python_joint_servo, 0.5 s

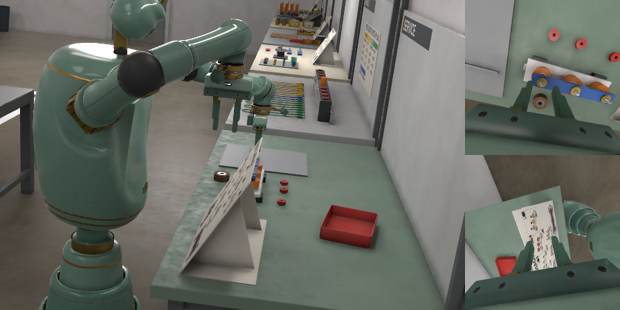R joints 139 52 -103 113 -101 123 -70, 383 -237 378, 0 0 -100, -100 4 0, 36. L joints 89 74 -89 93 119 -100 -128, 455 465 132, 1 -1 -100, 4 -100 1, 38. Torso joints 347. Base. Camera 489 -1731 769, -5 95 -30, 99 8 9
right.servo_j([2.425, 0.910, -1.805, 1.976, -1.763, 2.144, -1.220])
right.gripper.move(0.036)
left.servo_j([1.557, 1.291, -1.561, 1.627, 2.074, -1.750, -2.229])
left.gripper.move(0.038)
torso.move(0.347)
base.move(0.000, 0.000, 0.000)

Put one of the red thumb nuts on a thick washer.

right.servo_j([2.425, 0.910, -1.804, 1.977, -1.763, 2.143, -1.219])
left.servo_j([1.622, 1.060, -1.649, 1.291, 2.110, -1.722, -1.420])
left.gripper.move(0.047)
